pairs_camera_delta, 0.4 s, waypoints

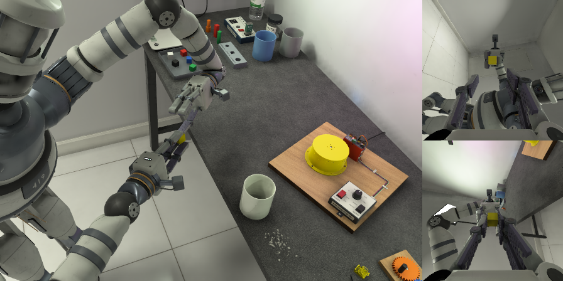R -82 2 938, 41 -58 70, 6 78 62, 19. L -77 -54 1002, -37 65 -66, -10 -74 -67, 56. Camera 876, 7 -69 -72

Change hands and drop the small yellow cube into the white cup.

R: position x=+64 y=+19 z=-4 rotation rx=-14.0 ry=+2.1 rz=+9.7 grip=-19 | L: position x=+11 y=-7 z=+37 rotation rx=-0.1 ry=-0.1 rz=+0.0
